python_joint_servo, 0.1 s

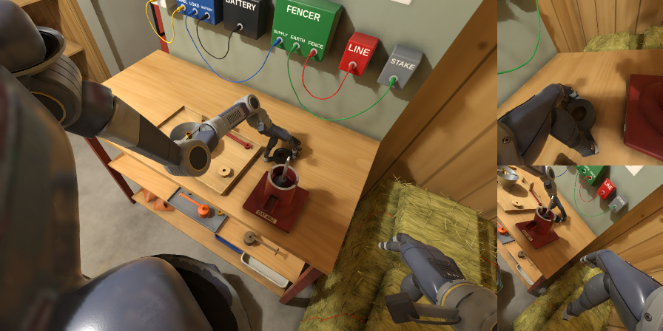R joints 83 52 -59 107 77 -94 -30, 410 -331 263, 0 0 -100, 77 64 0, 96, tips 15 -12 123, 21 106 124, 4 106 125, -13 107 122, -28 104 102. L joints -17 41 52 48 14 -67 -54, 602 116 14, -12 -33 -94, -89 45 -5, 96, tips 17 12 122, 20 -95 125, 3 -117 120, -12 -111 120, -27 -104 103. Torso joints 720. Base. Camera 128 -234 732, 39 44 -81, 79 -62 5
right.servo_j([1.445, 0.916, -1.026, 1.873, 1.351, -1.635, -0.518])
right.gripper.move(0.096)
right.move_thumb(0.015, -0.012, 0.123)
right.move_index(0.021, 0.106, 0.124)
right.move_middle(0.004, 0.106, 0.125)
right.move_ring(-0.013, 0.107, 0.122)
right.move_little(-0.028, 0.104, 0.102)
left.servo_j([-0.299, 0.711, 0.910, 0.830, 0.236, -1.171, -0.947])
left.gripper.move(0.096)
left.move_thumb(0.017, 0.012, 0.122)
left.move_index(0.020, -0.095, 0.125)
left.move_middle(0.003, -0.117, 0.120)
left.move_ring(-0.012, -0.111, 0.120)
left.move_little(-0.027, -0.104, 0.103)
torso.move(0.720)
base.move(0.000, 0.000, 0.000)

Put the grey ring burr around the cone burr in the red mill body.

right.servo_j([1.444, 0.917, -1.026, 1.872, 1.351, -1.635, -0.518])
left.servo_j([-0.297, 0.712, 0.910, 0.821, 0.234, -1.168, -0.947])
left.gripper.move(0.086)
left.move_thumb(0.014, -0.016, 0.125)
left.move_index(0.020, -0.085, 0.129)
left.move_middle(0.005, -0.090, 0.126)
left.move_ring(-0.013, -0.100, 0.121)
left.move_little(-0.028, -0.099, 0.105)
